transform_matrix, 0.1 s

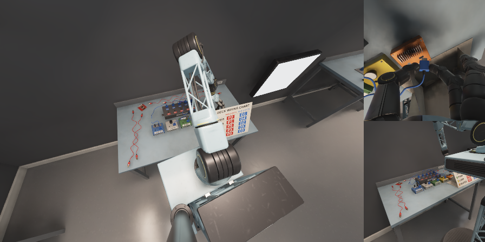R 540 -388 964, -31 -16 -94, -51 -81 30, 20, tips 0 -23 175, 30 94 177, 0 20 178, -30 94 176. Camera 4 176 1889, 49 -21 -85, -40 -92 0
matrix: 0.805 -0.506 -0.311 0.540 -0.568 -0.807 -0.158 -0.388 -0.171 0.304 -0.937 0.964; gripper: 0.020; thumb: 0.000 -0.023 0.175; index: 0.030 0.094 0.177; middle: 0.000 0.020 0.178; ring: -0.030 0.094 0.176

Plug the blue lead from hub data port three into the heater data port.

matrix: 0.832 -0.421 -0.361 0.538 -0.482 -0.871 -0.096 -0.389 -0.274 0.254 -0.928 0.959; gripper: 0.005; thumb: 0.000 -0.015 0.173; index: 0.030 0.093 0.177; middle: 0.000 0.008 0.174
